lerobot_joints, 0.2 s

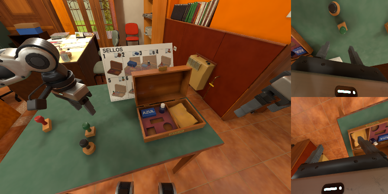R joints 101 90 -76 133 -79 98 -146, 314 -330 201, 20 4 -98, -18 98 1, 110. L joints 82 65 -72 127 91 -97 41, 359 240 137, 7 -3 -100, 34 94 0, 60. Torso joints 329. Base. Camera 123 2 427, 73 1 -68, 2 -100 0
{"right_j1.pos": 101.1, "right_j2.pos": 90.0, "right_j3.pos": -76.3, "right_j4.pos": 132.9, "right_j5.pos": -79.2, "right_j6.pos": 97.9, "right_j7.pos": -146.2, "right_grip.pos": 100, "left_j1.pos": 82.5, "left_j2.pos": 65.1, "left_j3.pos": -72.1, "left_j4.pos": 126.7, "left_j5.pos": 91.2, "left_j6.pos": -97.4, "left_j7.pos": 41.4, "left_grip.pos": 54, "t1.pos": 329.1, "forward.pos": 0.0, "left.pos": 0.0, "turn_left.pos": 0.0}

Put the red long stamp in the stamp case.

{"right_j1.pos": 101.1, "right_j2.pos": 90.0, "right_j3.pos": -76.3, "right_j4.pos": 132.9, "right_j5.pos": -79.3, "right_j6.pos": 97.9, "right_j7.pos": -146.1, "right_grip.pos": 100, "left_j1.pos": 80.7, "left_j2.pos": 73.0, "left_j3.pos": -71.2, "left_j4.pos": 125.4, "left_j5.pos": 91.7, "left_j6.pos": -96.4, "left_j7.pos": 27.0, "left_grip.pos": 54, "t1.pos": 329.1, "forward.pos": -0.1, "left.pos": 0.0, "turn_left.pos": 0.0}
